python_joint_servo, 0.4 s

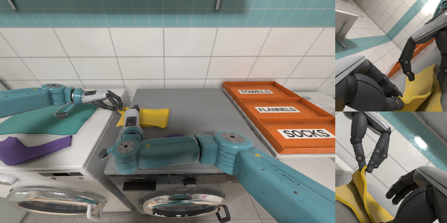R joints 80 -7 -90 94 -14 -94 86, 564 141 45, 68 7 -73, 73 8 68, 47, tips 15 16 125, 21 78 125, 4 78 126. L joints 116 53 -120 74 5 55 79, 608 222 74, 15 -57 -81, -21 78 -59, 0, tips 15 -38 125, 21 -50 126, 4 -49 125. Torso joints 180. Base. Head 0 40. Camera 210 0 391, 76 0 -65, 0 -100 0
right.servo_j([1.397, -0.123, -1.563, 1.635, -0.248, -1.647, 1.499])
right.gripper.move(0.047)
right.move_thumb(0.015, 0.016, 0.125)
right.move_index(0.021, 0.078, 0.125)
right.move_middle(0.004, 0.078, 0.126)
left.servo_j([2.021, 0.930, -2.102, 1.290, 0.081, 0.966, 1.379])
left.gripper.move(0.000)
left.move_thumb(0.015, -0.038, 0.125)
left.move_index(0.021, -0.050, 0.126)
left.move_middle(0.004, -0.049, 0.125)
torso.move(0.180)
base.move(0.000, 0.000, 0.000)
head.move(0.000, 0.701)

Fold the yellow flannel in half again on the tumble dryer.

right.servo_j([1.397, -0.122, -1.563, 1.636, -0.248, -1.647, 1.500])
right.gripper.move(0.046)
right.move_middle(0.004, 0.077, 0.126)
left.servo_j([2.112, 0.906, -2.138, 1.357, 0.049, 0.789, 1.504])
left.move_thumb(0.020, -0.073, 0.107)
left.move_index(0.018, -0.025, 0.113)
left.move_middle(0.005, -0.039, 0.119)
head.move(0.002, 0.701)
